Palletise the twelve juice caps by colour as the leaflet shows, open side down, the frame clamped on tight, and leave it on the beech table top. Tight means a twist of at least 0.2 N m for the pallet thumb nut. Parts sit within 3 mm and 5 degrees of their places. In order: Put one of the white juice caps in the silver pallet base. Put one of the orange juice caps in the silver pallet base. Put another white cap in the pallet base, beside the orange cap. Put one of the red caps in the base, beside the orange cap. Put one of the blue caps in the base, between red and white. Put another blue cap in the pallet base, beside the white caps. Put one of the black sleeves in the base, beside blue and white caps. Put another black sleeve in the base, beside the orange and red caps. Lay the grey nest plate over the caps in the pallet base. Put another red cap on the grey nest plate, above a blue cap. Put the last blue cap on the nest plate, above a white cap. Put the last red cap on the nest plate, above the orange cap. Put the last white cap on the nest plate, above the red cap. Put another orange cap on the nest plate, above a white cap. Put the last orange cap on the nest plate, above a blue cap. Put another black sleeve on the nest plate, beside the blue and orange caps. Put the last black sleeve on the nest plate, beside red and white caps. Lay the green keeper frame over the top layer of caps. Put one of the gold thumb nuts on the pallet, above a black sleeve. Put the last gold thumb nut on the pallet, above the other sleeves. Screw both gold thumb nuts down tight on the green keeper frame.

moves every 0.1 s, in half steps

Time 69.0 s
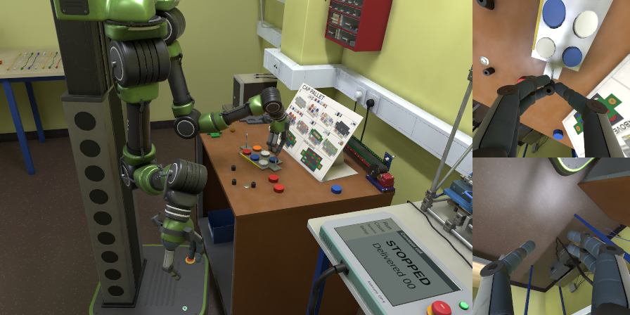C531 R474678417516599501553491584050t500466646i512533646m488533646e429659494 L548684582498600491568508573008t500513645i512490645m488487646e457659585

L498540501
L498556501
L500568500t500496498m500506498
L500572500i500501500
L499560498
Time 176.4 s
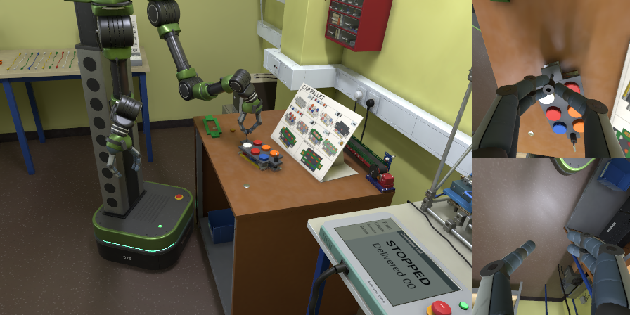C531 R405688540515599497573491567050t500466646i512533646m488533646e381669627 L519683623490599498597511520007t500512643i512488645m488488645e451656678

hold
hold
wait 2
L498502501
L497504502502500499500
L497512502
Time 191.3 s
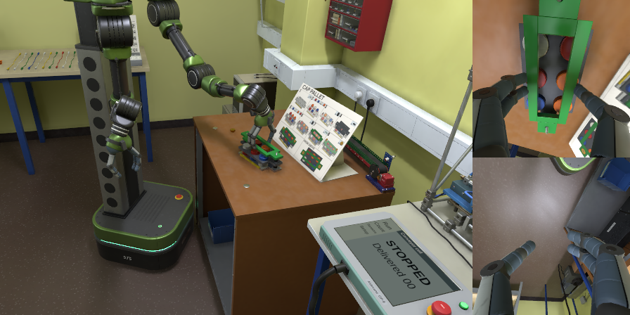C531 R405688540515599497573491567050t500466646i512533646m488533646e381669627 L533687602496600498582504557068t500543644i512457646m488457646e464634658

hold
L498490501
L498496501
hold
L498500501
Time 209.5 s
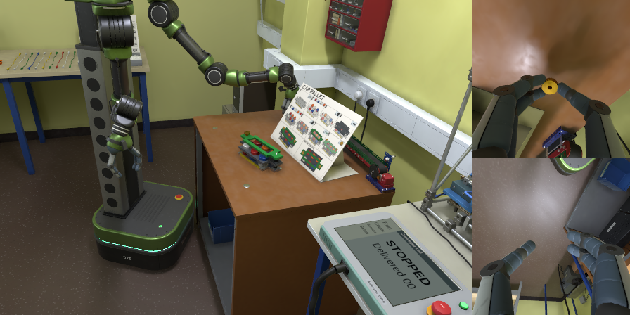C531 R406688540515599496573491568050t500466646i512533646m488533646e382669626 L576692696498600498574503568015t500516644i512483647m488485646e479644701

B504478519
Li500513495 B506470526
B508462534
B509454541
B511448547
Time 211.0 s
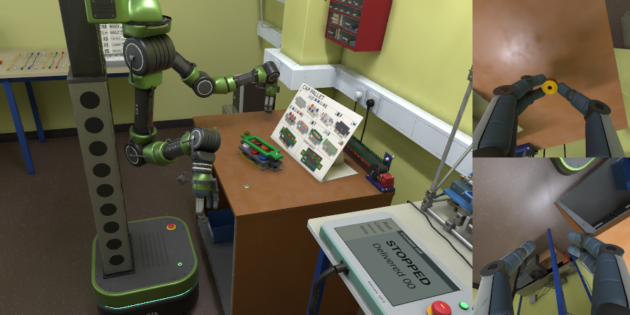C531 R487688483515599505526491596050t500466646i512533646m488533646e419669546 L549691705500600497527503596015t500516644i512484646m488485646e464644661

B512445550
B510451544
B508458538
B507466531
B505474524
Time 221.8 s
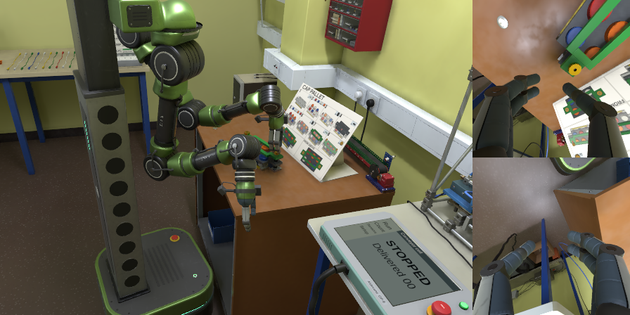C531 R516688476514599508510491599050t500466646i512533646m488533646e441669525 L546673569512599498536498593036t500527646i512475646m488474647e461651588

R498494501
R498490501e500490500 Le498492501
R498484501e500484500
R497480500e500478500 Le495482503
R496476501e500476500 Le495482503
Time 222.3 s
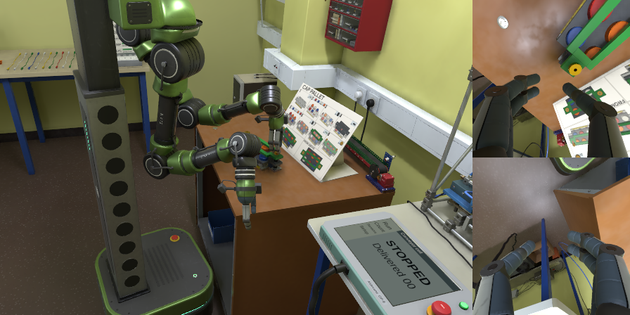C531 R516686476514599508510491599050t500466646i512533646m488533646e441667525 L546673569512599498537498593036t500527646i512475646m488474647e460649588

R496472501e500474500 L498500501e495478503
R498466501e500468500 Le493474505
R498462501e502464499 Le492470506
R498458501e502460499 Le491468504
R497456500e500456500 Le491464504
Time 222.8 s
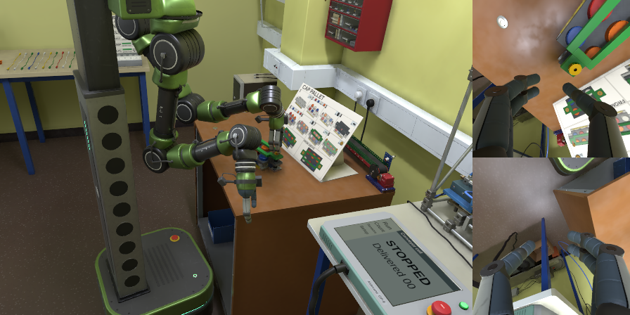C531 R516679476514599508510491599050t500466646i512533646m488533646e441661525 L546673569512599498537498593036t500527646i512475646m488474647e459645589

R497452500e500452500 Le489462505
R497448500e500450500 Le489458505
R498446501e500446500 Le489454505
R498444501e500444500 Le491452504
R498440501e502442499 Le491450504
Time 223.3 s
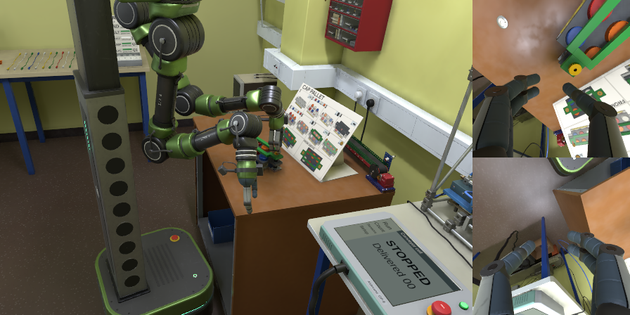C531 R516669476514599508510491599050t500466646i512533646m488533646e441651525 L546673569512599498536498593036t500527646i512475646m488474647e457636590

R498438501e502442499 Le491448504
R498436501e502442499 Le492446503
R497436502e502442499 Le493446505
R496434501e503442498 Le495446503
R496434501e503444498 Le497446502
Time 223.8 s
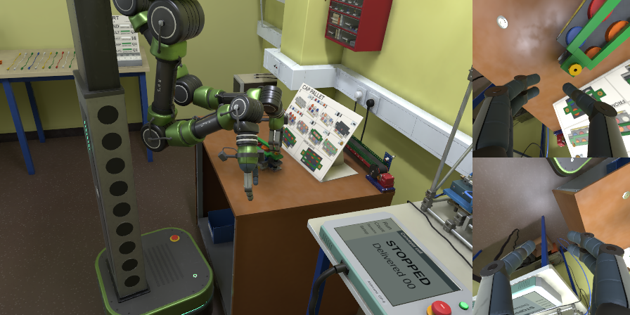C531 R516657476514599508510491599050t500466646i512533646m488533646e441640525 L546673569512599498537498593036t500527646i512475646m488474647e455626591

R497434500e505444497 Le498444501
R498436501e503444498 Le498444501
R498438501e503442498 Le500442500
R498440501e502442499 Le502440499
R497442500e500442500 Le502440499
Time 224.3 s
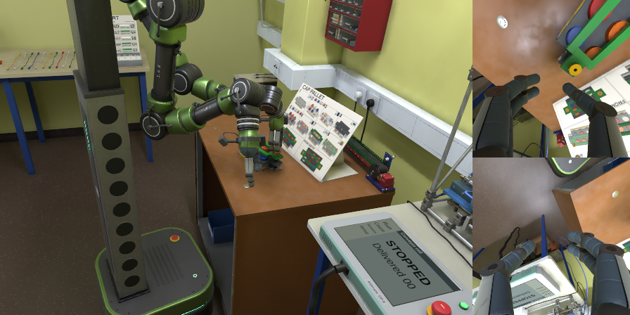C531 R516645476514599508510491599050t500466646i512533646m488533646e442629525 L546673569512599498537498593036t500527646i512475646m488474647e455615591

R497440500e502442499 Le504438499
R497440500e500442500 Le506438498
R497440502e500442500 Le508436497
R497442502e500442500 Le509434496
R497444502e498442501 Le511434495
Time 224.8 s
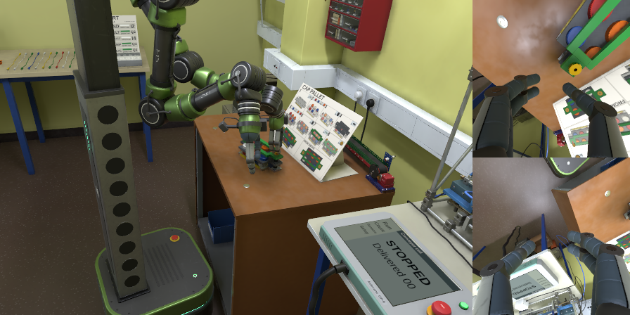C531 R516634476514599508510491599050t500466646i512533646m488533646e442618525 L546673569512599498537498593036t500527646i512475646m488474647e456603590

R497446500e498442501 Le514432495
R497450500e497442502 Le517430493
R497454500e497442502 Le519428492
R497458502e497450502 Le519434492
R497462502e498458501 Le517444493
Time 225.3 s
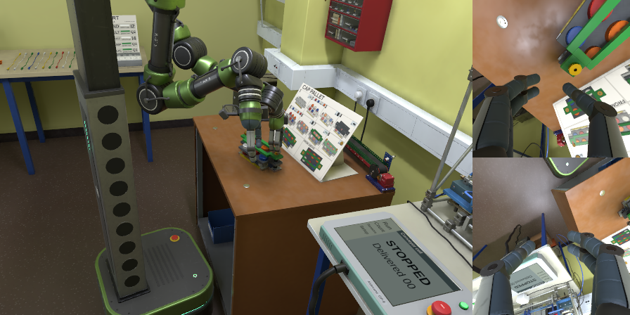C531 R516625476514599508510491599050t500466646i512533646m488533646e441607525 L546673569512599498537498593036t500527646i512475646m488474647e459590589

R497464502e500466500 L496496501e517452493
R497468500e502470499 Le515456494
R497472500e502476499 Le515462494
R497478500e502480499
R498482501e502486499
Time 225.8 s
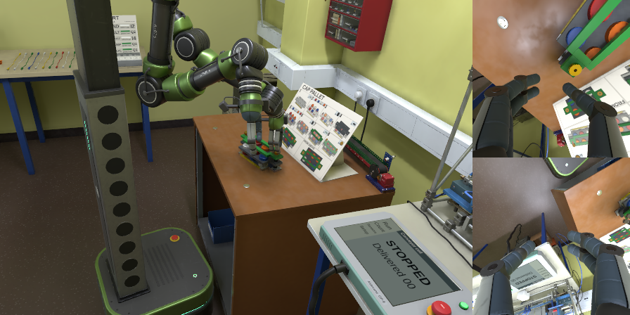C531 R516620476514599508510491599050t500466646i512533646m488533646e441601525 L546673569512599498536498593036t500527646i512475646m488474647e462582587

hold
R497492502
hold
hold
hold
Rt500505500i500495500m500495500 L492482499500484500500
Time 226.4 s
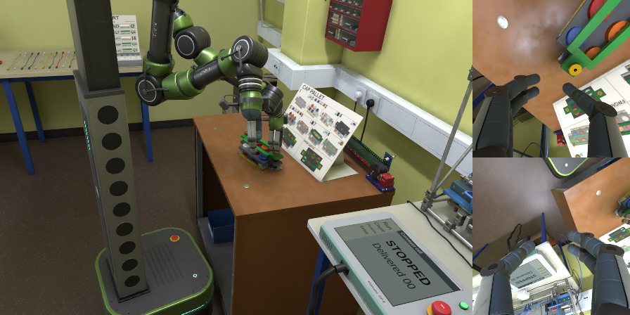C531 R516619476514599508510491599050t500466646i512533646m488533646e441600525 L546673569512599498536498593036t500527646i512475646m488474647e463580587

L484468494498468501500
Rt500505500 L474460491498454501500
Rt500502499i500499500m500499500 L467462492500448503500
Rt500507498i500496499m500496499 L464464494501446502500
Rt500502500i500497500m500497500 L463466497501446502500
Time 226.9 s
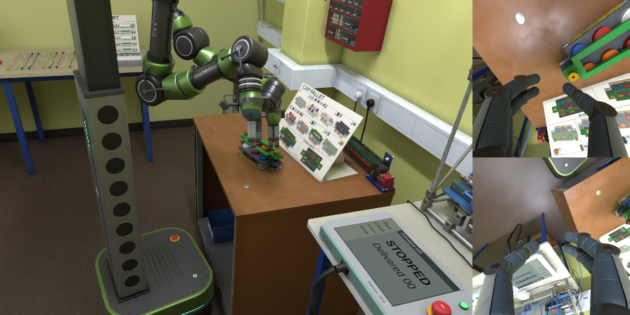C531 R516619476514599508510491599036t500474645i512527646m488527646e441600525 L541666568512599501507498600036t500527646i512475646m488474647e461581586

Rt500504500i500497500m500497500 L462468502500446503500
Rt500498501i500499501m500499501 L460472506500446503500
L461476511500446503500
L462478515500446503500
L464482518498446501500
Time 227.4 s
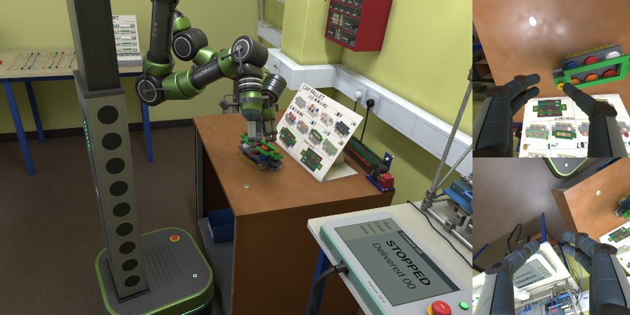C531 R516619476514599508510491599036t500473645i512526647m488526647e441600525 L535662569510599504471499596036t500527646i512475646m488474647e460582587

L466484522497448500500
L469488525490454490500
L470488526484460477500
L469492529480464472500
L470492531479462471500
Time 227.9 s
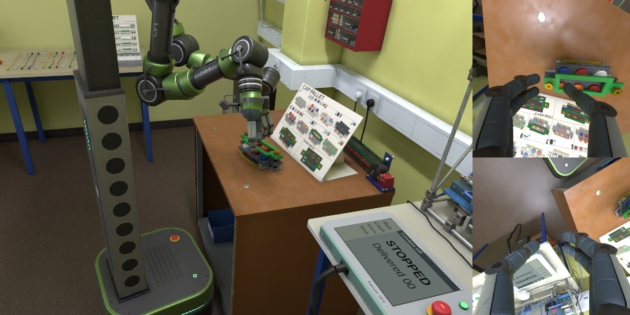C531 R516619476514599508510491599036t500473646i512526647m488526647e441600525 L529660574519598500445511583036t500527646i512475646m488474647e452589593

L473494531479460473500
R501500504500498500500 L476496529478456476500
R516510523500488500500 L481498528479454481500
R531522547498476501500 L484498529480452485500
R544536572498464501500 L485498528480452489500
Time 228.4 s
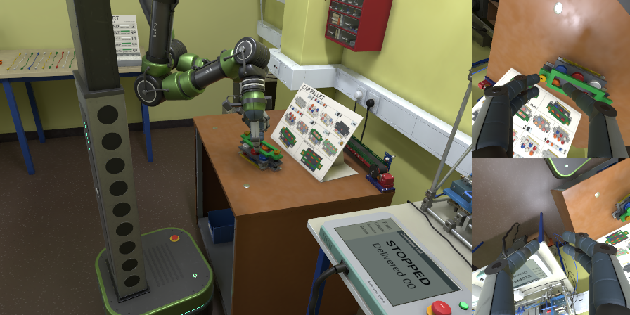C531 R519621480513599508503491600036t500473646i512526647m488526647e440600524 L526659579534594495426530561036t500527646i512475646m488474647e440596601

R549546590498456501500 L485498528481450491500
R549552597500452503500 L485500528483450493500
R548556598500448503500 L485500528482448496500
R545558598498448501500 L487502526483448497500
R544558596498448501500 L489502525483448500500
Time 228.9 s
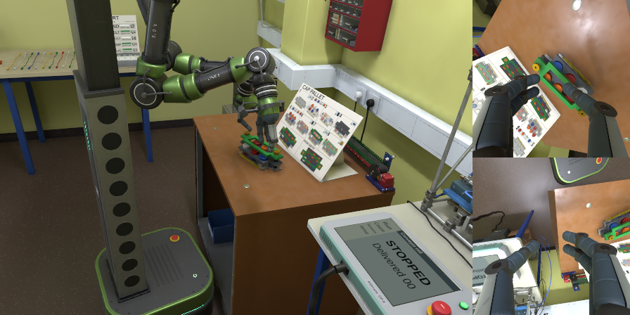C531 R529632498507599510471493596036t500473646i512526647m488526647e437600518 L524659584539592497412538529036t500527646i512475646m488474647e435598605

R541556599498448501500 L490502524484448502500
R539554600498448501500 L490500524484448502500
R535550601498446501500 L490500524485448503500
R532548600498446501500 L489502523485448506500
R528548598500446500500 L492502523487448509500
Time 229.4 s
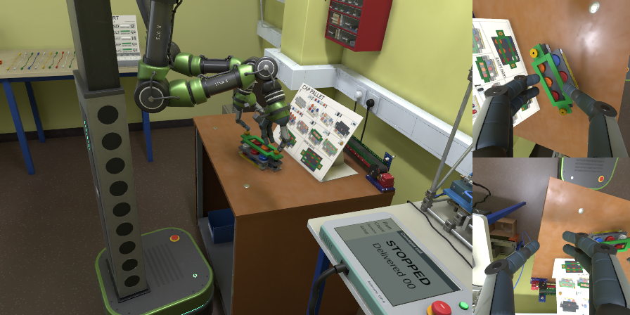C531 R536642517502600509440494580036t500473646i512526647m488526647e440600513 L522660589537593501408537493036t500527646i512475646m488474647e433599607

R527550594500448500500 L492502523485448510500
R526548592499448498500 L495502523486450512500
R522548590497448500500 L495504523488450514500
R519546589497448500500 L495504523489450515500
R519546589497448500500 L494504526488450518500
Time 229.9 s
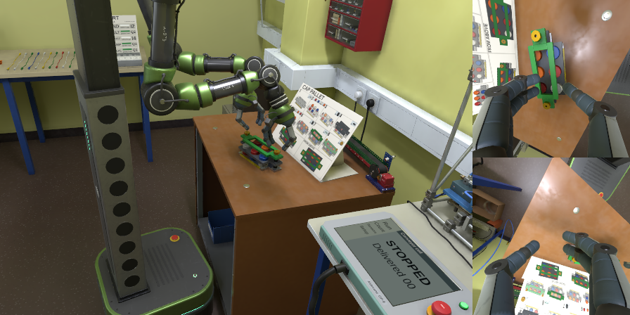C531 R541652534499600507417495555036t500473646i512526647m488526647e445601511 L522661593528596504413527459036t500527646i512475646m488474647e435598609

R518544588497448500500 L494504526489450520500
R516544589497448500500 L497504527491450521500
R515542587499448498500 L496504525492452523500
R514540586499448498500 L497504527490452524500
R513538584499448498500 L497506527491454526500
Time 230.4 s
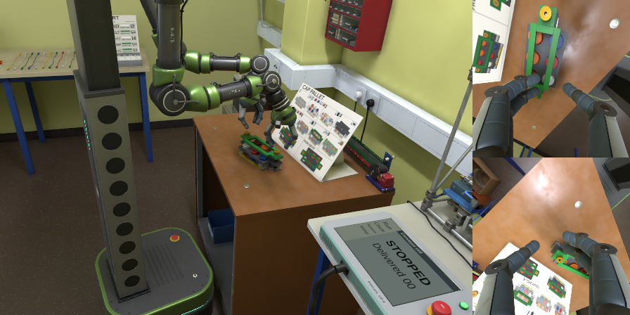C531 R545660551497600504403496523036t500473646i512526647m488526647e452602512 L521662598512599505428512431036t500527646i512475646m488474647e440597611

R511536581499448498500 L497506527492454527500
R511536581499448498500 L497506527494454526500
R506538581499448498500 L497504527496454522500
R506538581498448497500 L494506526498450514500
R503538581498448497500 L494506526499448506500
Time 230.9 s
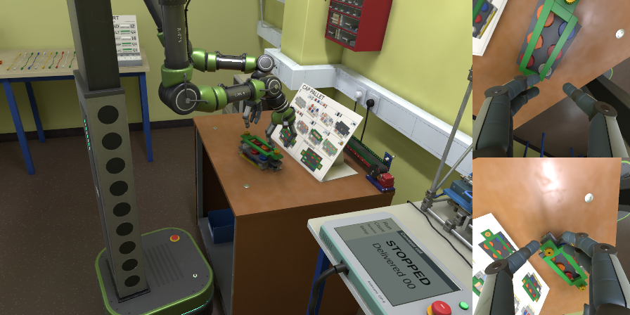C531 R547668567496600501401497488036t500473646i512526647m488526647e459602515 L520663604496600503452500412036t500527646i512475646m488474647e445594614

R503536581498448497500 L493508525498446501500
R503538577499450498500 L495506523499446498500
R501538568500452497500 L496506522499446498500
R501538556500458497500 L496508522500446497500
R501528536500470497500 L498508521502446499500
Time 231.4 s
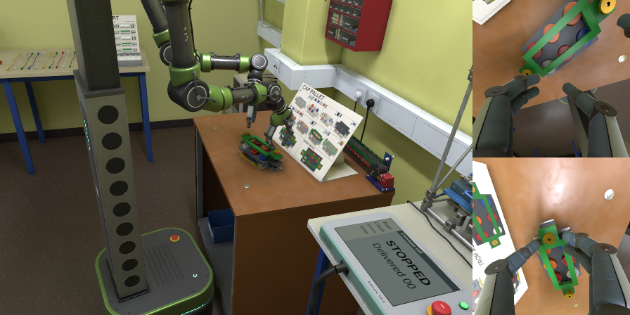C531 R548675580498600499409497458036t500473646i512526647m488526647e466602520 L520665608496600501487500401036t500527646i512475646m488474647e440597616

L495508521502446499500
R499504508 L495506521502446499500
L495508521500446497500
L495508521500446497500
L495510521500446497500
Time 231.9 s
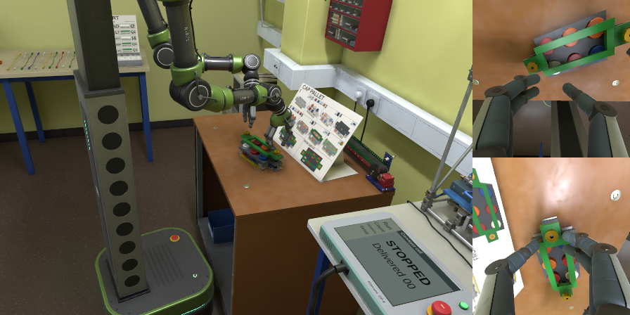C531 R548677582498600499412498453036t500473646i512526647m488526647e467602521 L519667612496600500523501403036t500527646i512475646m488474647e433599617

L498508521500446497500
L498510521502446499500
L498508521502444499500
L497508520502448499500
L496506512502462499500
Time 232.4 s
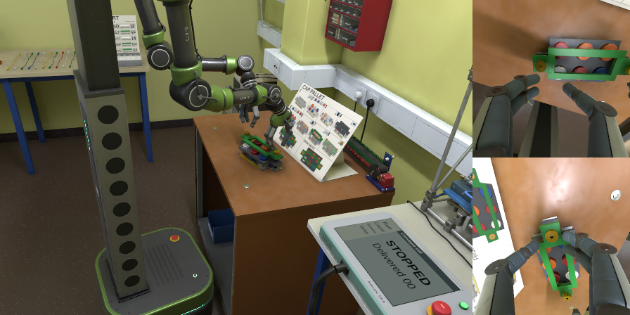C531 R548677582498600499412498453036t500473646i512526647m488526647e467602521 L519669616497600499556501417036t500527646i512475646m488474647e427600616

L497502507500478497500
hold
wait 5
R498498501 L499500498
hold
hold
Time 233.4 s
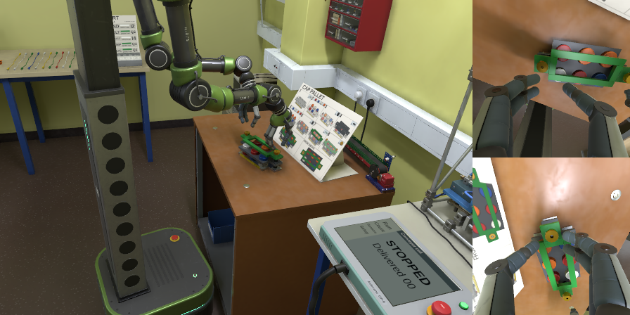C531 R548677582498600499412498453036t500473646i512526647m488526647e467602522 L519669617498600499561501421036t500527646i512475646m488474647e425601616

hold
L498502504500484500500
L497506510501468502500
L498510514503454500500
L498512514502448499500
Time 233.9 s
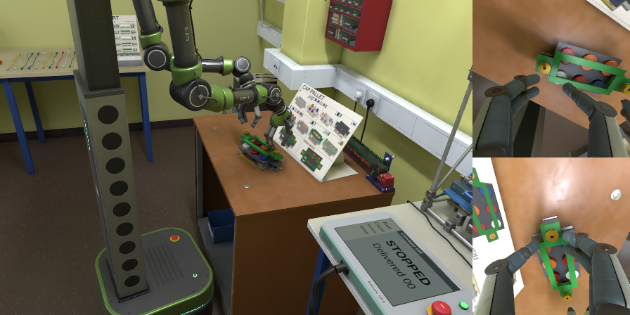C531 R548677582498600499412498453036t500473646i512526647m488526647e467602522 L519670618497600499573502431036t500527646i512475646m488474647e424601616

L496512515502446499500
L496512515502446499500
L498512514502446499500
L498514514502446499500
L496516512502446499500
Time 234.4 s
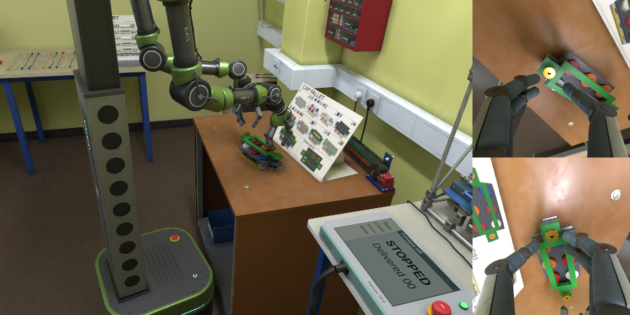C531 R548677582498600499412498453036t500473646i512526647m488526647e467602522 L519673621498600499592502462036t500527646i512475646m488474647e420602615

L498516511502444499500
L497518507502444499500
L500518503502448499500
L498514501502462499500
hold
